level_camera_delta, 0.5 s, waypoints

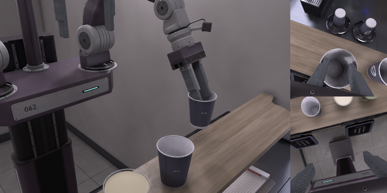R -132 113 626, 0 100 0, -73 0 -68, 110. L 161 310 688, 36 88 -30, -64 0 -77, 43. Camera 487, 0 42 91, 100 0 0

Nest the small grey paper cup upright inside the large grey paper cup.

R500500500500500500500 L490456482500504500502
